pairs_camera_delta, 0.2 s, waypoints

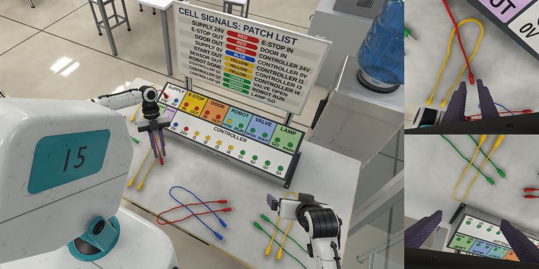R 284 213 854, 7 6 100, -99 -11 8, 128. L -178 81 1130, 12 92 38, 97 -20 16, 23. Base. Camera 981, 0 -62 -79

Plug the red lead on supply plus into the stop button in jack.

R: position x=+0 y=+0 z=+0 | L: position x=+4 y=+16 z=+12 rotation rx=-0.2 ry=-0.1 rz=+0.1 | base forward=+0 left=+0 turn_left=+0.0
